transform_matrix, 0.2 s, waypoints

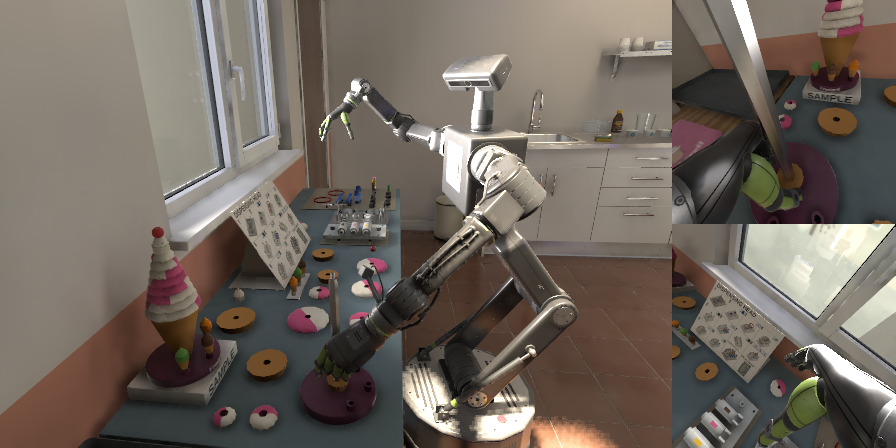R 472 -344 416, -1 18 -98, 100 10 1, 96, tips 15 -12 123, 21 106 124, 4 106 125, -13 107 122, -28 104 102. L 496 593 80, 24 -36 -90, -83 -55 0, 41, tips 15 -8 124, 15 -85 125, 6 -44 74, -10 -40 66, -21 -39 59. Base. Camera 474 1270 648, 1 -94 -35, -100 0 -4
right matrix: -0.097 0.995 -0.010 0.472 0.978 0.097 0.183 -0.344 0.183 0.008 -0.983 0.416; gripper: 0.096; thumb: 0.015 -0.012 0.123; index: 0.021 0.106 0.124; middle: 0.004 0.106 0.125; ring: -0.013 0.107 0.122; little: -0.028 0.104 0.102
left matrix: 0.496 -0.834 0.241 0.496 -0.752 -0.551 -0.362 0.593 0.434 -0.001 -0.901 0.080; gripper: 0.041; thumb: 0.015 -0.008 0.124; index: 0.015 -0.085 0.125; middle: 0.006 -0.044 0.074; ring: -0.010 -0.040 0.066; little: -0.021 -0.039 0.059
base: 0.000 0.000 0.000

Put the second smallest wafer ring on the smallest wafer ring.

right matrix: -0.098 0.995 -0.009 0.472 0.978 0.098 0.183 -0.343 0.183 0.009 -0.983 0.437
left matrix: 0.496 -0.835 0.239 0.495 -0.752 -0.551 -0.362 0.593 0.434 0.000 -0.901 0.100; ring: -0.010 -0.040 0.065
